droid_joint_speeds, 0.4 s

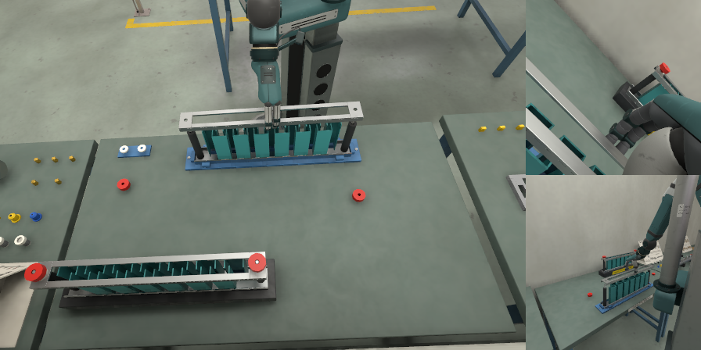R joints -66 22 134 -12 -5, 230 416 182, 5 -3 -100, 34 94 -2, 46, tips 15 15 124, 24 77 125, 6 77 125. Torso joints 736. Base. Camera 420 900 773, -16 -48 -86, -93 38 -4

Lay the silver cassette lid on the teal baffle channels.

[-0.01, 0.02, 0.00, -0.02, 0.01, 0.67, 0.000, 0.000, 0.000, 0.000, 0.000, 0.000, 0.000, 0.000, 0.000, 0.000, 0.000, 0.000, 0.000]
